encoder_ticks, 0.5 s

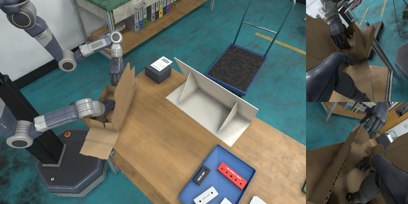R joints -7 8 -8 96 29 -77 -62, 430 -28 868, 16 -3 -99, 27 96 1, 71, tips 15 4 124, 21 89 125, 4 90 125, -13 90 121, -27 92 108. L joints 20 22 -1 81 44 -112 -95, 424 205 883, 0 -11 -99, -1 99 -11, 96, tips 15 13 123, 21 -102 126, 3 -106 125, -12 -107 121, -27 -103 103. Torso joints 660. Base. Camera 667 -589 1708, -2 61 -79, 100 3 0
1969,2142,1958,3138,2381,1172,1344,71,15,4,124,21,89,125,4,90,125,-13,90,121,-27,92,108,2279,2293,2041,2967,2551,772,962,96,15,13,123,21,-102,126,3,-106,125,-12,-107,121,-27,-103,103,660,0,0,2048

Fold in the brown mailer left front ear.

1972,2137,1961,3125,2390,1183,1330,56,17,10,125,22,88,126,4,90,125,-13,90,121,-27,92,108,2238,2380,1992,2846,2558,746,879,96,15,12,123,22,-106,125,3,-108,125,-13,-107,122,-28,-105,103,659,0,0,2048
